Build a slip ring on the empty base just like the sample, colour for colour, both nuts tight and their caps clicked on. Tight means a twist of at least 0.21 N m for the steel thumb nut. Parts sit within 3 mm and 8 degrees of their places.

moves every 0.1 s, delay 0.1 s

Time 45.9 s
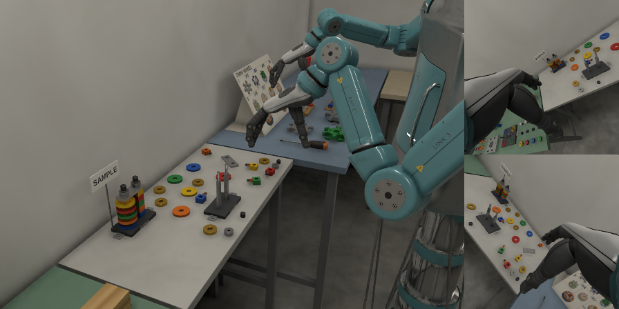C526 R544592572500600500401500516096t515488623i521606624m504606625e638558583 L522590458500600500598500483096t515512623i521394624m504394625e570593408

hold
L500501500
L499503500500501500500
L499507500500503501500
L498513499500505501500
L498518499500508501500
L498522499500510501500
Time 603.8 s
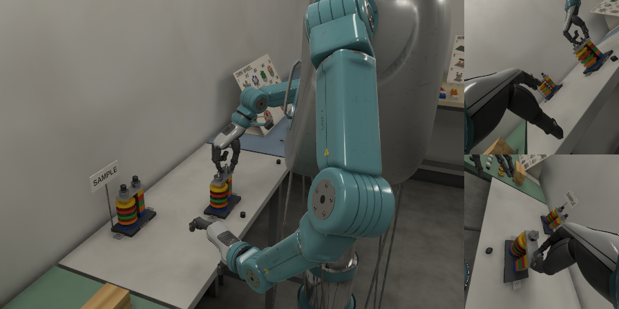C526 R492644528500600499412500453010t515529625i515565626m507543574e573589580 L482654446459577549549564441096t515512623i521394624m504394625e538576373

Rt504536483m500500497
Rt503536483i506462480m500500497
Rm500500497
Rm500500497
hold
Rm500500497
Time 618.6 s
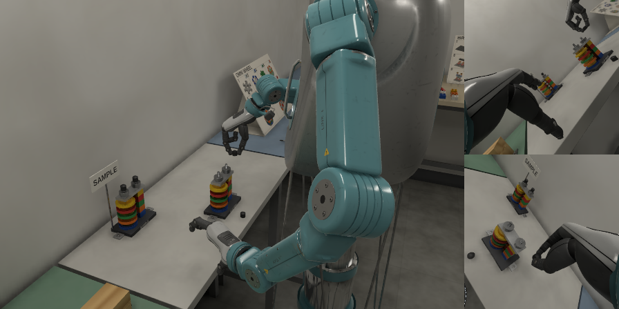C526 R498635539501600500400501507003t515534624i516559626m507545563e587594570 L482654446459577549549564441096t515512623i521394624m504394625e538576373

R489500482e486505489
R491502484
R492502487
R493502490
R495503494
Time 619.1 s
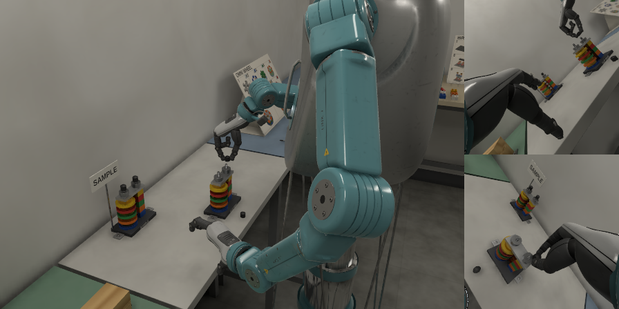C526 R492635529501600500400501507003t515534624i516559626m507545563e580597563 L482654446459577549549564441096t515512623i521394624m504394625e538576373

R498504498
hold
hold
hold
R500501500500500502500
R501502500500500504500
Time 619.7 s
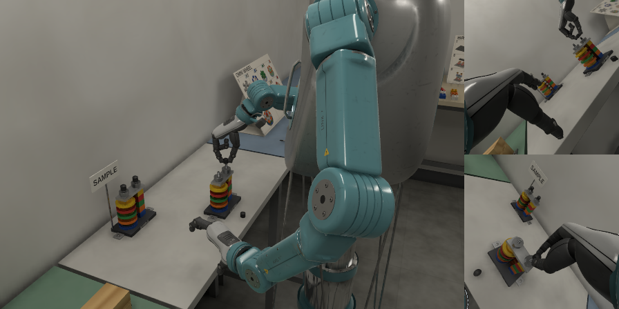C526 R491636528501600500400501507003t515534624i516559626m507545563e579597562 L482654446459577549549564441096t515512623i521394624m504394625e538576373

R502502500501500505500
R502501500501500506500
R502501499
R501502500500500502500
hold
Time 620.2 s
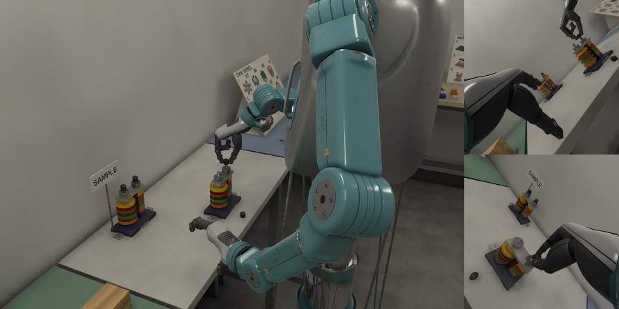C526 R492637528493600500400493507003t515534624i516559626m507545563e583597562 L482654446459577549549564441096t515512623i521394624m504394625e538576373

R500502500
R500502500
R500502500
R500502501
R500502501
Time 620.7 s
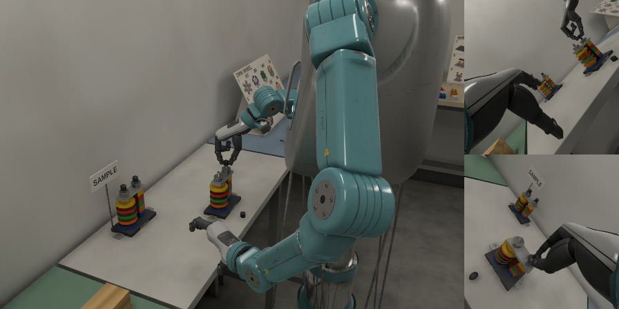C526 R492638528493600500401493507003t515534624i516559626m507545563e584597562 L482654446459577549549564441096t515512623i521394624m504394625e538576373

hold
R500502500
hold
R501502500
hold
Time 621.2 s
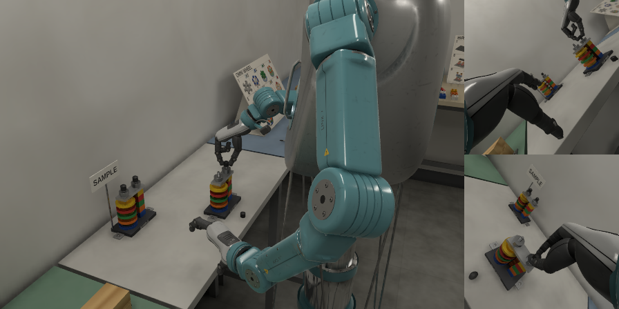C526 R492638528493600500401493507003t515534624i516559626m507545563e584597562 L482654446459577549549564441096t515512623i521394624m504394625e538576373

R500501500
R500501500
R500502500
R500502500
R499502500
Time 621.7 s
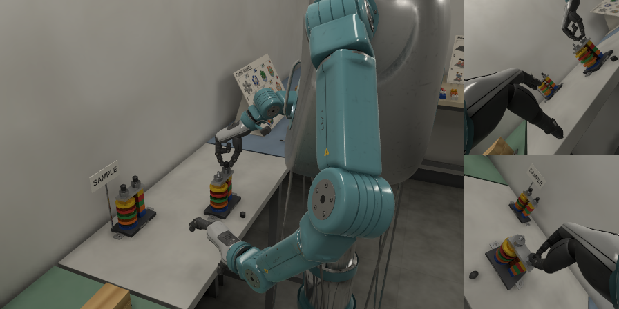C526 R492639529493600500401493507003t515534624i516559626m507545563e584597562 L482654446459577549549564441096t515512623i521394624m504394625e538576373

hold
R500500500
hold
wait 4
Rt502510497i501491497
Rt503517494i503483494m500500501
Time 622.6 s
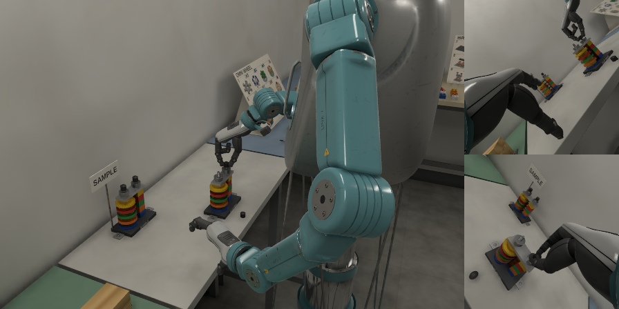C526 R492639528493600500401493507003t515534624i516559626m507545563e584597562 L482654446459577549549564441096t515512623i521394624m504394625e538576373

Rt504526490i505475489
hold
Rt503525490m500500499
Ri505475489
R500501499
hold
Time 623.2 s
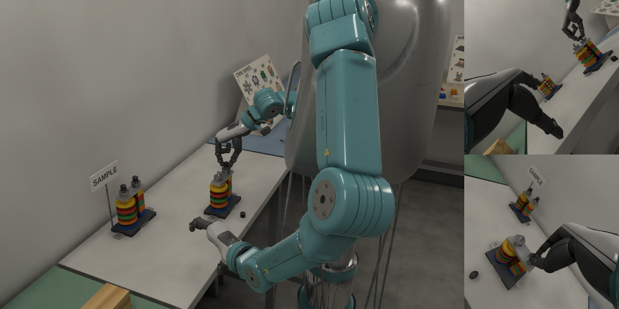C526 R492639529493600501401493507002t516535624i516558626m507545563e584597562 L482654446459577549549564441096t515512623i521394624m504394625e538576373

R500502499
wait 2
R500502500
hold
R500503500
hold
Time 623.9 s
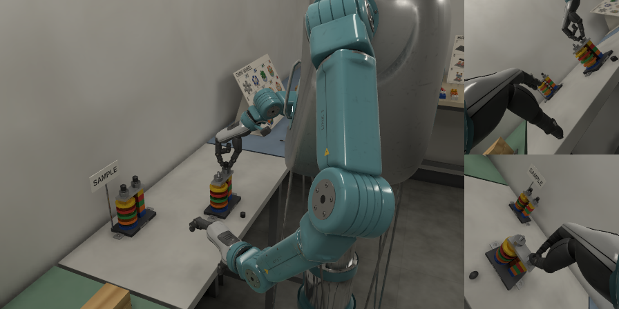C526 R492639528492600500401492507002t516535624i516558626m507545563e584597562 L482654446459577549549564441096t515512623i521394624m504394625e538576373

R501504500
hold
R501505500
hold
R501505499
R501505499
Rt502524490i505474488
R501505499
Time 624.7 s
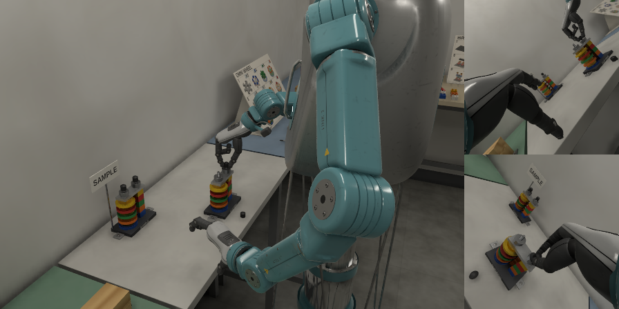C526 R492640528492600501401492507001t516535624i516558626m507545563e584597562 L482654446459577549549564441096t515512623i521394624m504394625e538576373

R501506499
hold
hold
R500506500
hold
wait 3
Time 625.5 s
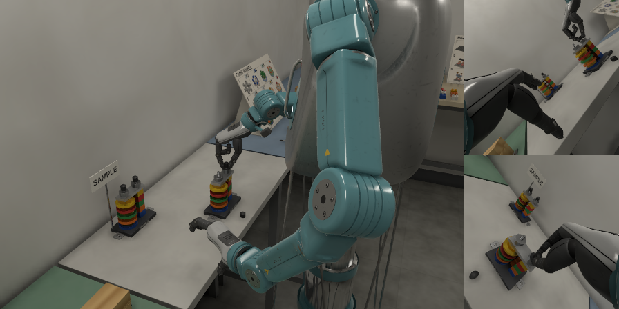C526 R492640528492600500401492507001t515535624i516558626m507545563e584597562 L482654446459577549549564441096t515512623i521394624m504394625e538576373

R501506500
hold
Rt503527488i505471486
Rt504534483i507465480
Rt504535482i507464479
Rt505535482
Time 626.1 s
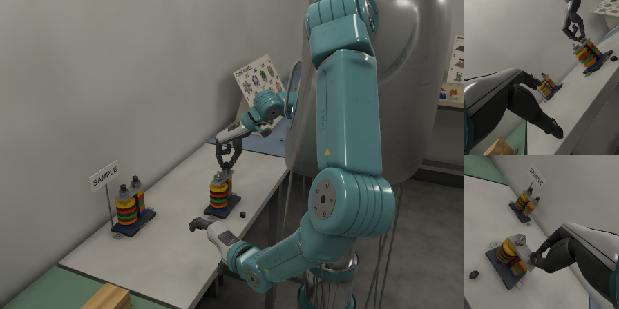C526 R492640528492600500401492507001t515536624i517558626m507545563e584597562 L482654446459577549549564441096t515512623i521394624m504394625e538576373

R500506499
R500507500
hold
hold
R500508500
hold
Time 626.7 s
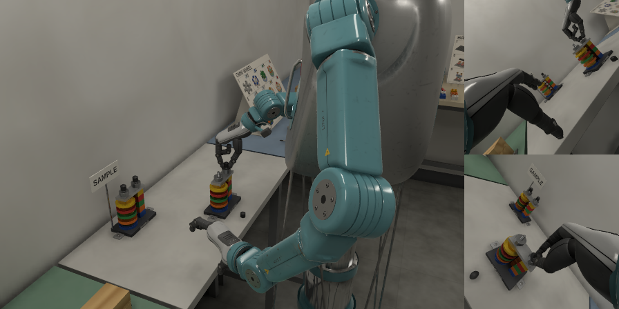C526 R492640528492600500401492507000t514536624i516558626m507545563e584597561 L482654446459577549549564441096t515512623i521394624m504394625e538576373

R500509500
hold
R500510500
R499500500
hold
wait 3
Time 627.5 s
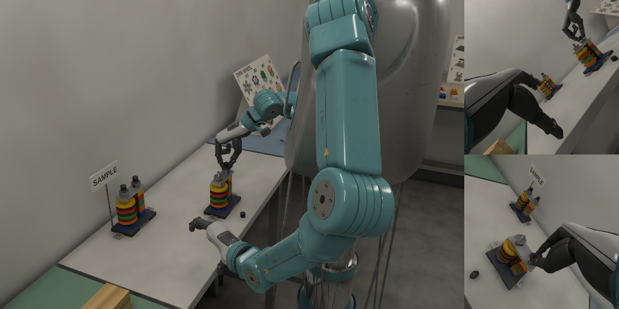C526 R492640528493600500401493507001t514536624i516558626m507545563e584597561 L482654446459577549549564441096t515512623i521394624m504394625e538576373

hold
Rt505530486i506469484
R499500500t504525489i505473487
Rt503522491i504476489
R499499500t503520492i504478490
Rt503519493i504480492
Rt502518494i502481492
Rt502517494i499482492
Rt504516494i497484493
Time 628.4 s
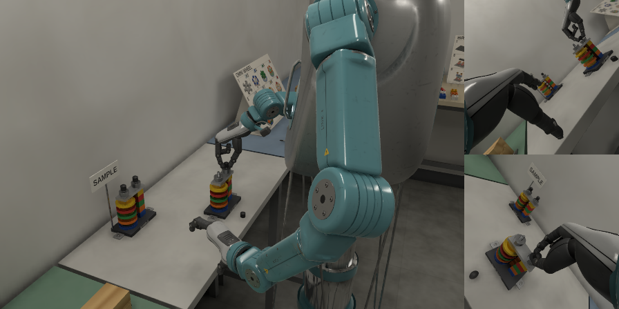C526 R492640528493600500400493507000t514535624i522556626m507545563e584597561 L482654446459577549549564441096t515512623i521394624m504394625e538576373

R500500504t507517495i501484494
Rt507517495i501485494
hold
Rt505516495
hold
